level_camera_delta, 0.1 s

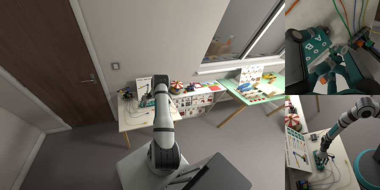R -2 886 771, -45 83 34, -18 -46 87, 52, tips 0 -70 146, 10 -6 147, -12 -18 92, -8 8 147, 14 5 119. Base. Camera 966, 0 71 71, 100 0 0

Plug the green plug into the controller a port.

R499500499500500500485t500500500i488507492m500501502r511491492l502501497
